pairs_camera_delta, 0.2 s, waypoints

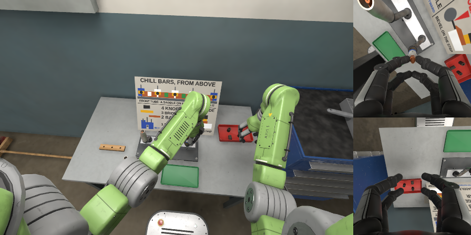R 317 86 703, 0 57 82, -100 -7 5, 39, tips 18 -27 146, 18 28 146, -18 28 147, -18 -27 146. L 69 100 763, 0 58 82, 65 -62 44, 9, tips 19 13 146, 18 -12 146, -18 -6 143, -18 6 143. Base. Head 5 55. Camera 1666, 0 -57 -82

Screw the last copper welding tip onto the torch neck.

R: position x=+0 y=+0 z=+0 grip=+1 thumb thumb_x=+0 thumb_y=+1 thumb_z=+0 index index_x=+0 index_y=+0 index_z=+0 middle middle_x=+0 middle_y=+0 middle_z=+0 ring ring_x=+0 ring_y=+0 ring_z=+0 | L: position x=-2 y=+2 z=-1 rotation rx=-0.1 ry=+5.4 rz=+7.7 grip=-9 thumb thumb_x=+0 thumb_y=-8 thumb_z=-4 index index_x=-3 index_y=+12 index_z=-5 middle middle_x=+0 middle_y=+5 middle_z=-2 ring ring_x=+0 ring_y=-5 ring_z=-2 | base forward=+0 left=+0 turn_left=+0.0 | head pan=+0.1 tilt=+0.0
